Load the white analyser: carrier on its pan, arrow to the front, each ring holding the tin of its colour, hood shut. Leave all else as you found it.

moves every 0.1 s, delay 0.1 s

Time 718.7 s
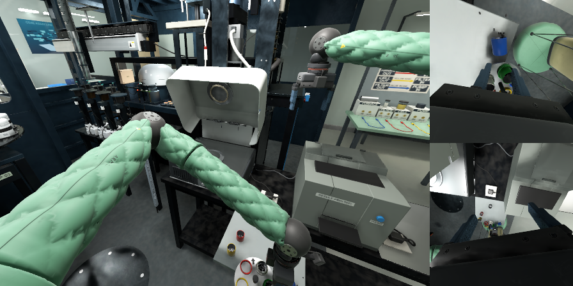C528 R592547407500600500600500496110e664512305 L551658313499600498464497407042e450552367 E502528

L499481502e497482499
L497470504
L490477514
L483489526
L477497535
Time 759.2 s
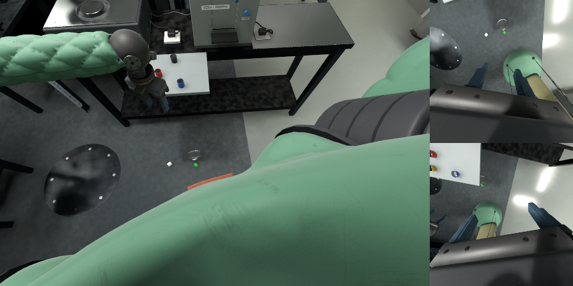C566 R531565394500600500589500547110e651525359 L453623339500600500593500462056e339549291 E472566

B451500500
B461500500
B470500500
B481500500
B491500500
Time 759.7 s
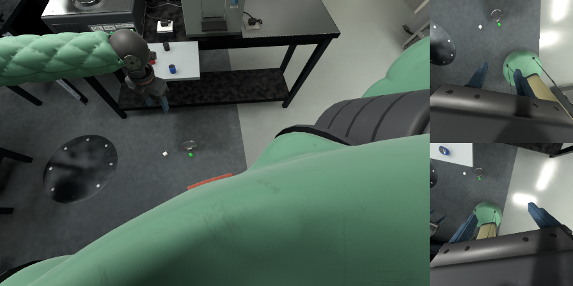C566 R531565394500600500589500547110e650525359 L453623340500600500593500462056e338549291 E472566

hold
hold
hold
hold
R500500498 L500501498
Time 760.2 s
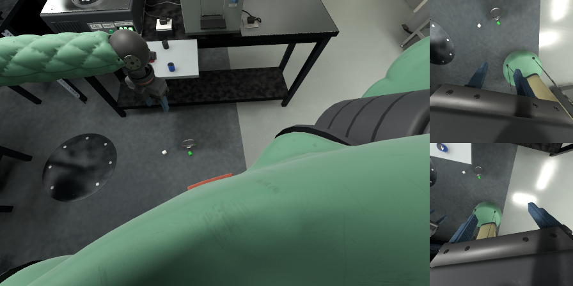C566 R531565394500600500589500547110e651525358 L453623339500600500593500462056e339549290 E472566

R499503499 L499504499
R499507499e498506502 L499507499e500507500
R500510498e498511501 L500510499e500511500
R500513498e498514501 L500513499e500514500
R499515499e498515502 L500515499e500516500
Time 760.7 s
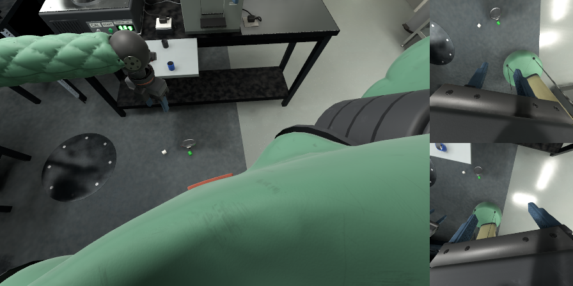C566 R531565394500600500589500547110e651524358 L453623339500600500593500462056e339549290 E472566

R499519499e498518502 L500519499e500520500
R500522498e499521501 L500523499e500523500
R500525498e499523501 L500526499e500525500
R500527499e499523502 L499527499e500525500
R500522499e499519502 L499522499e500521500
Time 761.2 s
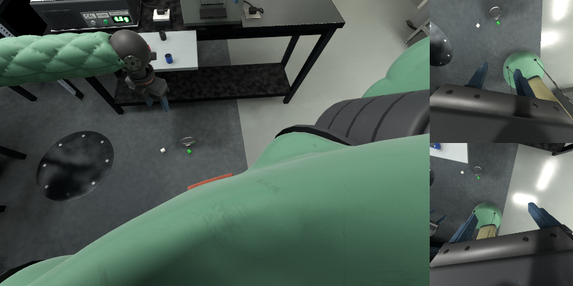C566 R531566394500600500589500547110e651524359 L453623339500600500593500462056e339550290 E472566

R499517498e498515501 L500518498e500517500
R499518498e498518501 L500519498e500519500
R500521499e498522502 L500521499e500522500
R500519499e498519502 L500519500e500520501
R500517499e498516501 L500518499e500518500
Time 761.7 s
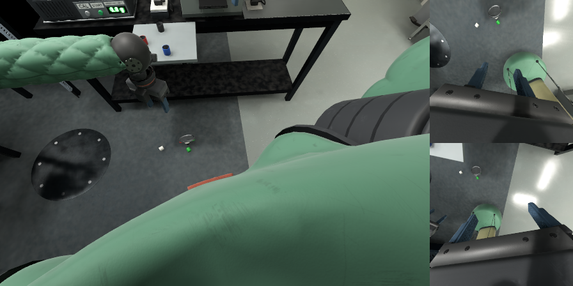C566 R531567394500600500589500547110e651525359 L453625339500600500593500462056e339551290 E472566

R499519499e498518501 L499520498e500520500
R499521499e498521502 L499521499e500522500
R500520498e499521501 L500521499e500521500
R500521498e499521501 L500522499e500522500
R500522499e499521502 L500522499e500523501
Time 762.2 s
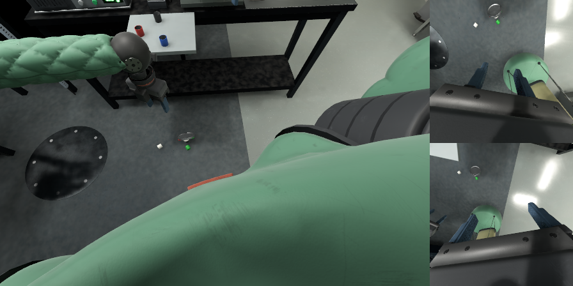C566 R531567394500600500589500547110e651525359 L453624339500600500593500462056e339550290 E472566

R499520499e498518502 L500520499e500520500
R499516499e498516501 L500517499e500517500
R500518498e499519501 L499519499e500519500
R500521498e499520501 L499521499e500521500
R500521499e499520501 L500520499e500521500
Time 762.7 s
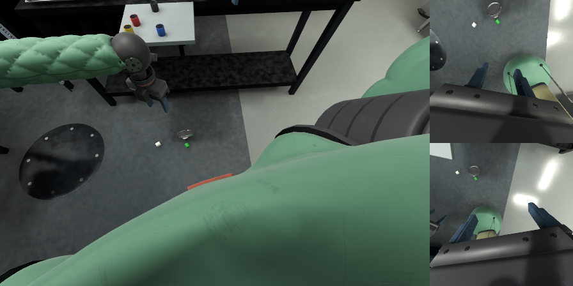C566 R531567394500600500589500547110e651525359 L453624339500600500593500462056e339550291 E472566

R500521499e498520501 L500522499e500522500
R500520499e498520501 L500521499e500521500
R499521499e498522502 L500522499e500522500
R499522499e498521502 L500522499e500522500
R500521499e499520501 L500521499e500522500
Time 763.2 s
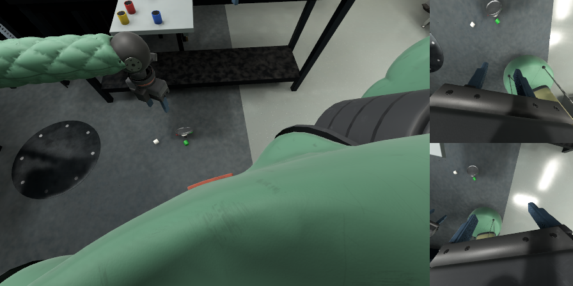C566 R531567394500600500589500547110e651525359 L453624339500600500593500462056e339550291 E472566

R500519499e499520501 L499520500e500521500
R500521498e499521501 L499521499e500521500
R499521498e499520501 L500521499e500521500
R499522499e499521501 L500523499e500523500
R500522499e499522501 L500523499e500523500
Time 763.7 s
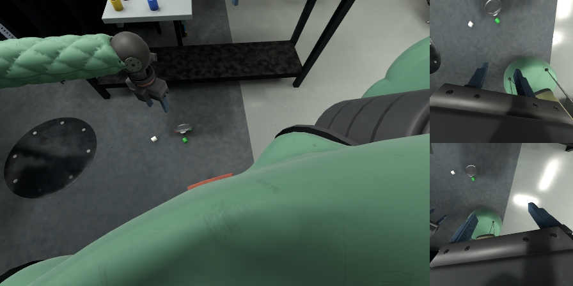C566 R531567394500600500589500547110e651525359 L453624339500600500593500462056e339550291 E472566

R500522499e499522501 L500522499e500523500
R500522499e499521501 L500522499e500522500
R500522499e499521501 L500522499e500522500
R500520499e499521501 L500521500e500522500
R499520499e498521502 L500521500e500522500
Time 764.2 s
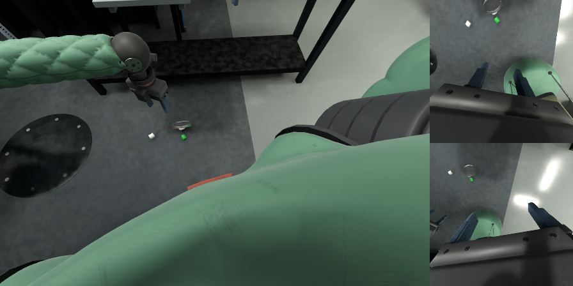C566 R531567394500600500589500547110e651525359 L453624339500600500593500462056e339550291 E472566

R499520499e498519502 L499520499e500520500
R500519499e499518501 L499519499e500519500
R500514499e499516501 L500515499e500516500
R500511499e498515501 L500512499e500514500
R500508499e498510501 L500508500e500509500
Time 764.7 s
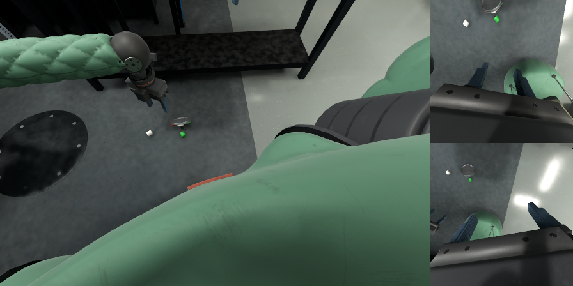C566 R531567394500600500589500547110e651525359 L453624339500600500593500462056e339550291 E472566

Le500507500
L500501499
hold
R499502499
hold
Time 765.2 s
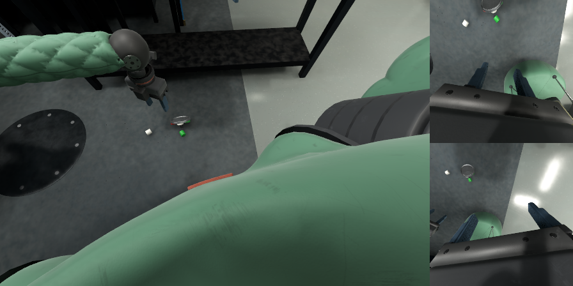C566 R531565394500600500589500547110e651525359 L453623339500600500593500462056e339550291 E472566

hold
R500501499 L500502500
R500505499e499505501 L500506500e500504501
R500511499e499511501 L500511499e500510500
R500516499e499516501 L500517499e500516500
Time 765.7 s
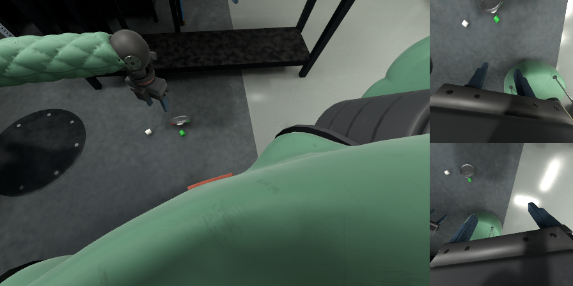C566 R531566394500600500589500547110e651525359 L453623340500600500593500462056e339550291 E472566

R500521499e499519501 L500522499e500521500
R500523499e499520501 L499523500e500522500
R499523499e499520501 L499523500e500522500
R499522499e499521501 L500522499e500522500
R500522499e499522501 L500522499e500523500
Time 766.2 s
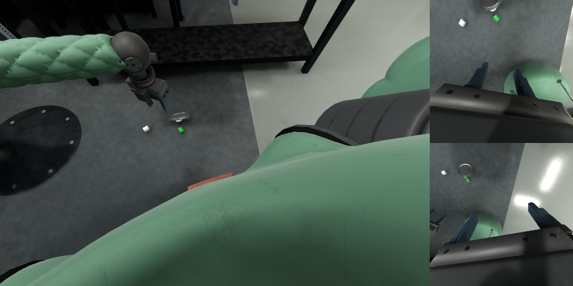C566 R531567394500600500589500547110e651524359 L453624340500600500593500462056e339549291 E472566

R500520499e499521501 L500521499e500521500
R500520499e499521501 L500521499e500521500
R500521499e499521501 L500521500e500522500
R500522499e499520501 L500522500e500522500
R499520499e499518501 L500520499e500520500
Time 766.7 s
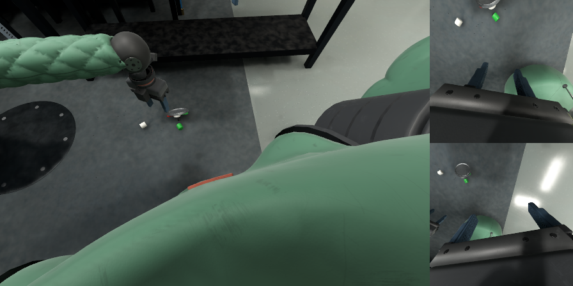C566 R531567394500600500589500547110e651525359 L453625340500600500593500462056e339551291 E472566

R500519499e499519501 L500519499e500520500
R500518499e499519501 L500519500e500519500
R500518499e499518501 L500519500e500518500
R499517499e499517501 L500518499e500518500
R500519500e499518501 L500519499e500520500
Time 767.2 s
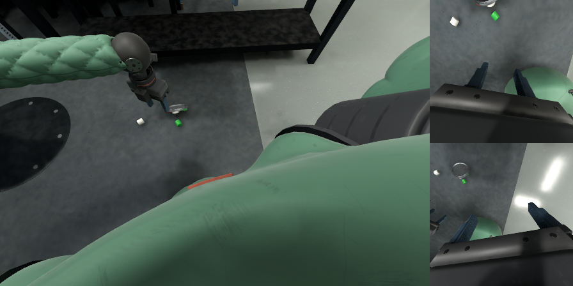C566 R531567394500600500589500547110e651524359 L453625340500600500593500462056e339550291 E472566

R500518500e499518501 L499519500e500519500
R500518499e499518501 L499518500e500518500
R500515499e499517501 L500515499e500517500
R500511499e498514501 L500511499e500514500
Re498508501 L500505500
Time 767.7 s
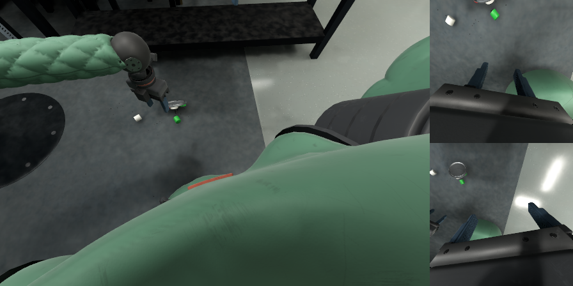C566 R531567394500600500589500547110e651524359 L453624339500600500593500462056e339550291 E472566

hold
hold
hold
hold
E501499
E516492
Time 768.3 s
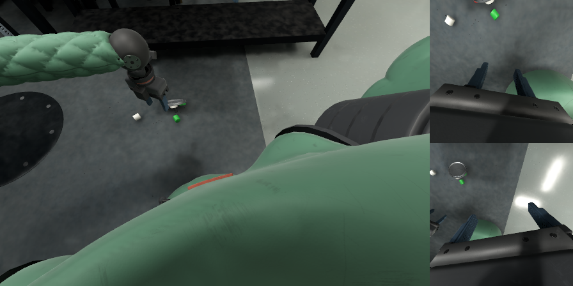C566 R531565394500600500589500547110e650525359 L453623340500600500593500462056e339549291 E472566

E544478
E574463
E592454
E590456
E565468
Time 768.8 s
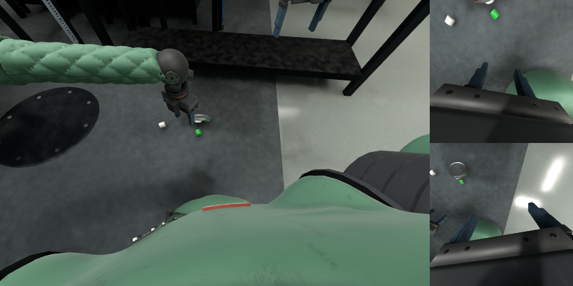C558 R571568380500600500597500522110e678527315 L481625347500600500580500440056e359552329 E487558

hold
hold
hold
hold
hold
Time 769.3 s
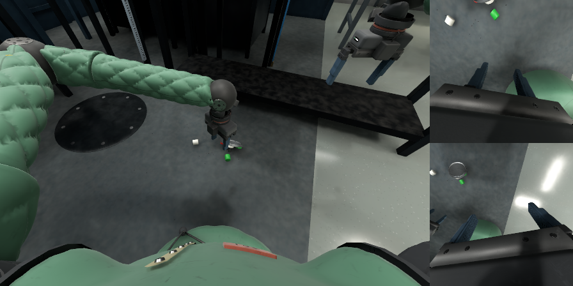C552 R602570359500600500600500500110e692529272 L508627347500600500564500424056e384554357 E500552

hold
L500501500
L500504501502502500500
L501508503504504501500
L502514507507508502500
L503519510511511502500
L504521511512512502500
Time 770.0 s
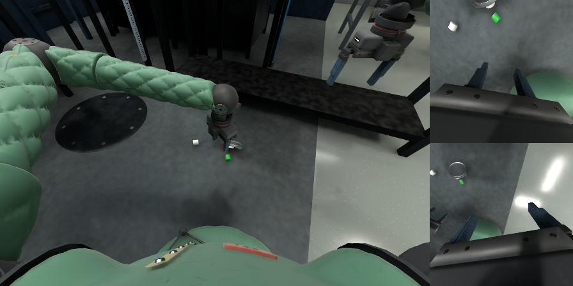C552 R602570359500600500600500500110e692529272 L508630349499600506559505419056e386554358 E500552

L504521511512513502500
L505522512513513502500
L505522512513513502500e513502505
L505521511513513502500
L505521511513513502500
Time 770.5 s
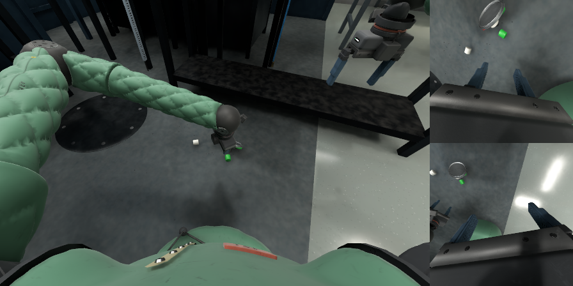C552 R602570359500600500600500500110e692529272 L511642355499596529538527411056e393556360 E500552

L505522511512513503500
L506521512512513503500
L506521512513513502500
L506522513513513502500e511505504
L507523514513513502500
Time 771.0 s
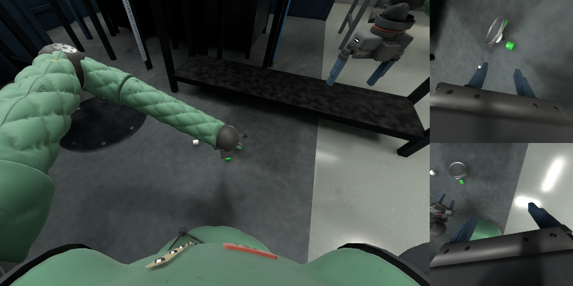C552 R602570359500600500600500500110e692529272 L514654362504586550514549414056e399560362 E500552

L508524516513513502490
L508527519512513502500
L509530521512513502500e513514502
L510533526512512502500e513515502
L510533529510511502500e506525498
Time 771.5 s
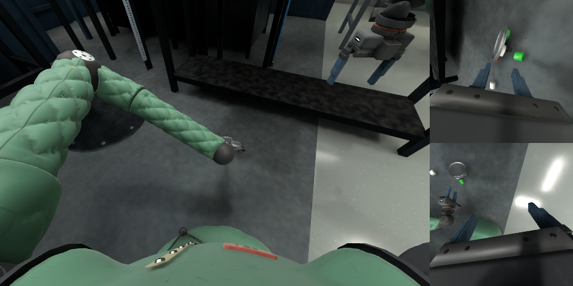C552 R602569359500600500600500500110e692529272 L519670373517572568489570429046e407566364 E500552

L507526522507508501500e497531494
L504516513504504500500e495525494
L502507507502502500500
L501504503
hold
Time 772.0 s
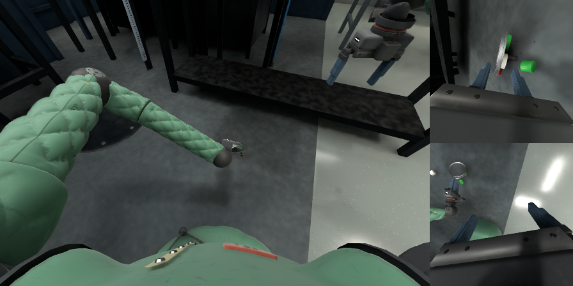C552 R602570359500600500600500500110e692529272 L522679382522565572480576438046e406576362 E500552

hold
hold
L502505506
L504510512
L505515517
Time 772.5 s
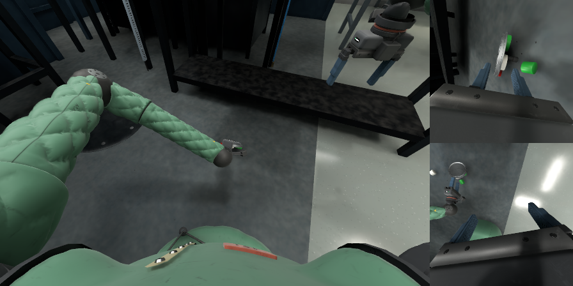C552 R602570359500600500600500500110e692529272 L523681384522565572480576438046e407577362 E500552

L506517519e510508501
L505516518e510507501
L504514515e508508500
L504511512e507507500
L503509510e506505500
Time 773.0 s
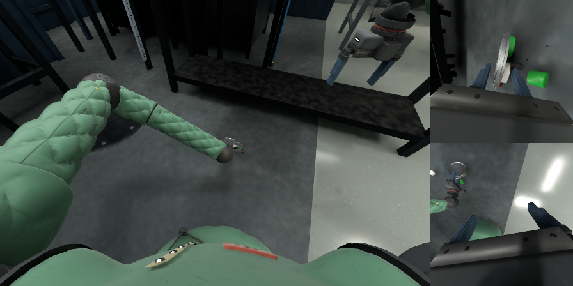C552 R602570359500600500600500500110e692529272 L526690393522565572480576438046e411581363 E500552

L501505506
hold
L500500500
L500500500500500500460
L500500500500500500460
L500500500501500500460
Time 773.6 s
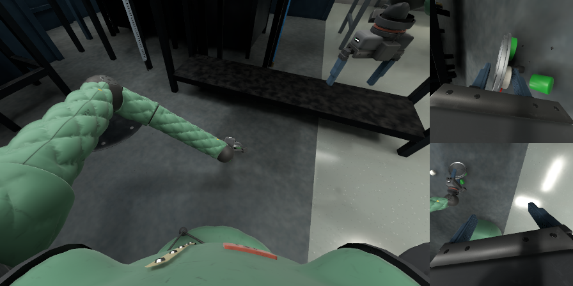C552 R602570359500600500600500500110e692529272 L526691395522565572480576438046e413582363 E500552

L500500500501500499473
L500500500500500499500
hold
L500498499
L500492498
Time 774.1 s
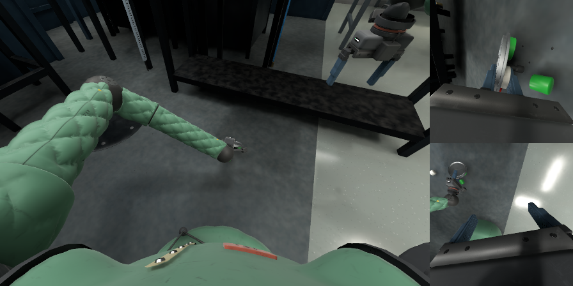C552 R602570359500600500600500500110e692529272 L526692395523565572481576438022e412582362 E500552

L499485498
L499478498e497484503
L499471496e497478504
L499468496
L499469497
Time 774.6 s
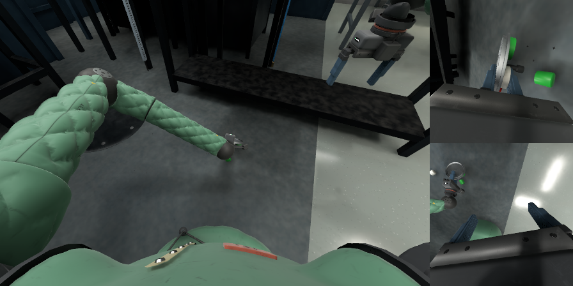C552 R602570359500600500600500500110e692529272 L526682394523565572481576438022e410575364 E500552

L499475497
L498481497
L499490498
L501497500
hold
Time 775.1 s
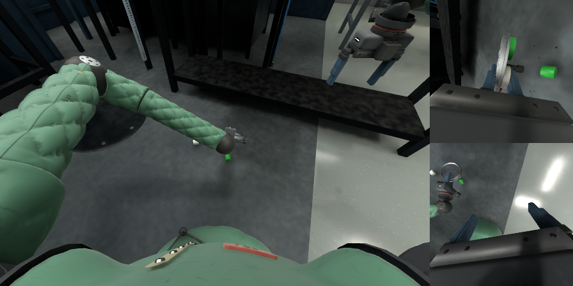C552 R602570359500600500600500500110e692529272 L525670392523565572481576438022e407568364 E500552

hold
L500500500
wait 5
L501500500
hold
hold
hold
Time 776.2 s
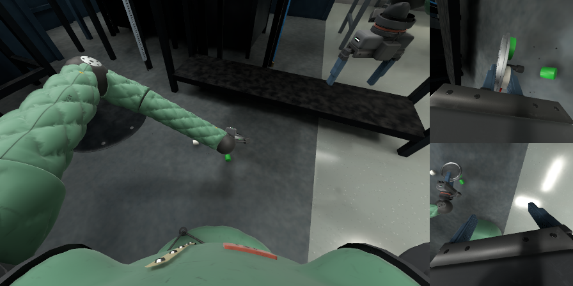C552 R602570359500600500600500500110e692529272 L526670392523565572481576438022e408568364 E500552

L500499500499498498500
L500499499497496496500e497502499
L500498498494494493500
L501497497491491491500
L501498497490490490500
L501498497490490490500
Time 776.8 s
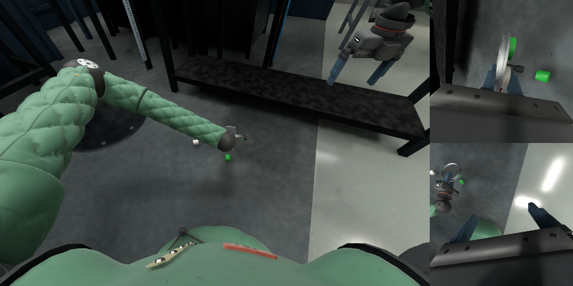C552 R602570359500600500600500500110e692529272 L526670392522570568494571429022e405570363 E500552

L501498497490489490500e491508496
L501498497490488490500
L501498497490488490500
L502498497490488490500
L502497497490488490500
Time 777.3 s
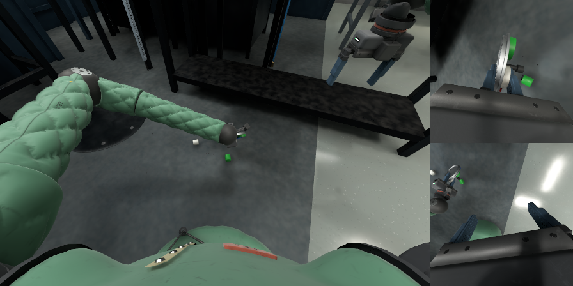C552 R602570359500600500600500500110e692529272 L527669390523578558523554419022e400576360 E500552

L501498497491488490500e493511495
L501497497493487490500
L502497497494487489500
L502498497494486489500
L502497499495486489500
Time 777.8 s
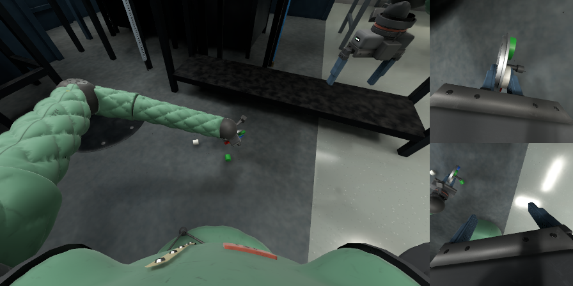C552 R602569359500600500600500500110e692529272 L528667388525583550551533421022e395583357 E500552

L502497498496486489500e494517492
L502498498496487489500
L502498498495487489500
L502499497494486489500
L502498498495486489500
